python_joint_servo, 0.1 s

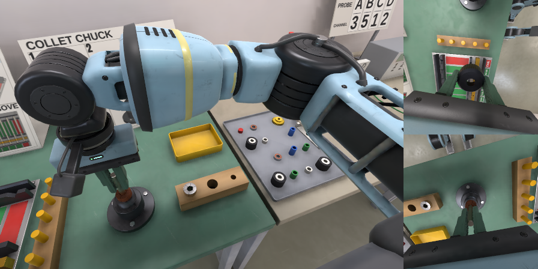R joints 128 5 -87 91 96 -93 87, 456 56 910, 0 0 -100, 0 100 0, 11. L joints 138 59 -86 116 106 -102 141, 445 280 983, 0 0 -100, -99 14 0, 52. Torso joints 331. Base. Camera 216 -28 1234, 67 -24 -70, -34 -94 0
right.servo_j([2.238, 0.080, -1.526, 1.588, 1.681, -1.623, 1.516])
right.gripper.move(0.011)
left.servo_j([2.417, 1.029, -1.507, 2.025, 1.842, -1.778, 2.458])
left.gripper.move(0.052)
torso.move(0.331)
base.move(0.000, 0.000, 0.000)

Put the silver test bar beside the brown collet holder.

right.servo_j([2.259, 0.080, -1.534, 1.584, 1.702, -1.617, 1.513])
right.gripper.move(0.000)
left.servo_j([2.415, 1.029, -1.508, 2.026, 1.841, -1.777, 2.458])
left.gripper.move(0.043)
torso.move(0.332)
